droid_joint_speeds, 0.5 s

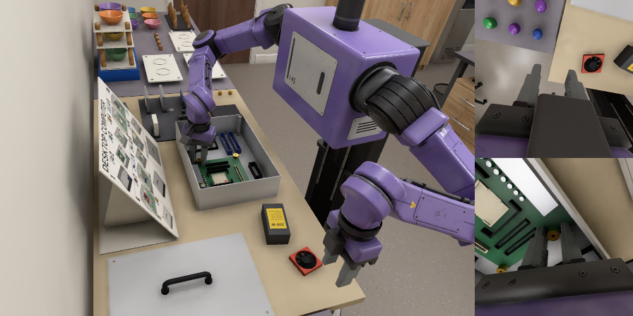R joints 50 49 102 122 -88 -106 -133, 372 -140 30, 0 0 -100, 84 -55 0, 24. L joints 137 130 51 140 -50 -146 71, 280 420 170, 0 0 -100, -7 -100 0, 40. Torso joints 785. Base. Camera 652 685 740, -35 -70 -62, -92 39 8

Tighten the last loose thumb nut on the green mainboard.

[-0.03, 0.00, 0.03, 0.00, -0.01, -0.01, -0.26, 0.75, 0.00, 0.00, 0.00, 0.00, 0.00, 0.00, 0.00, 0.58, 0.000, 0.000, 0.000, 0.000]
